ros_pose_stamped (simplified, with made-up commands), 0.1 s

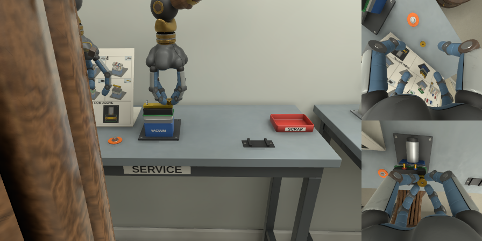R 636 -251 139, 0 0 -100, -76 -66 0, 27, tips 0 -23 178, 24 -1 178, 1 24 179, -22 0 177. L 674 28 166, 0 0 -100, -99 13 0, 115, tips 0 67 179, 67 0 178, 0 -67 179, -67 0 179. Base. Camera -231 -221 465, 90 -7 -43, -9 -100 -2
right_pose: {position: {x: 0.6355, y: -0.2513, z: 0.1385}, orientation: {x: 0.910, y: -0.415, z: 0.001, w: 0.001}}
right_gripper: {position: 0.0268}
right_thumb: {thumb_x: 0.0000, thumb_y: -0.0228, thumb_z: 0.1781}
right_index: {index_x: 0.0242, index_y: -0.0013, index_z: 0.1784}
right_middle: {middle_x: 0.0010, middle_y: 0.0235, middle_z: 0.1785}
right_ring: {ring_x: -0.0221, ring_y: -0.0002, ring_z: 0.1770}
left_pose: {position: {x: 0.6740, y: 0.0284, z: 0.1655}, orientation: {x: -0.659, y: 0.752, z: 0.000, w: 0.001}}
left_gripper: {position: 0.1153}
left_thumb: {thumb_x: 0.0000, thumb_y: 0.0674, thumb_z: 0.1787}
left_index: {index_x: 0.0675, index_y: 0.0002, index_z: 0.1785}
left_middle: {middle_x: 0.0001, middle_y: -0.0675, middle_z: 0.1789}
left_ring: {ring_x: -0.0674, ring_y: 0.0002, ring_z: 0.1785}
base: {forward: 0.0000, left: 0.0000, turn_left: 0.000}

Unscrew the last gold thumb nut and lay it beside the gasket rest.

right_pose: {position: {x: 0.6360, y: -0.2516, z: 0.1395}, orientation: {x: 0.814, y: -0.581, z: 0.000, w: 0.001}}
right_gripper: {position: 0.0371}
right_thumb: {thumb_x: 0.0000, thumb_y: -0.0289, thumb_z: 0.1781}
right_index: {index_x: 0.0292, index_y: -0.0003, index_z: 0.1784}
right_middle: {middle_x: 0.0009, middle_y: 0.0282, middle_z: 0.1778}
right_ring: {ring_x: -0.0281, ring_y: -0.0002, ring_z: 0.1779}
left_pose: {position: {x: 0.6740, y: 0.0284, z: 0.1653}, orientation: {x: -0.659, y: 0.752, z: 0.000, w: 0.001}}
left_gripper: {position: 0.1159}
left_thumb: {thumb_x: 0.0000, thumb_y: 0.0681, thumb_z: 0.1787}
left_index: {index_x: 0.0678, index_y: 0.0002, index_z: 0.1785}
left_middle: {middle_x: 0.0001, middle_y: -0.0679, middle_z: 0.1789}
left_ring: {ring_x: -0.0678, ring_y: 0.0002, ring_z: 0.1786}
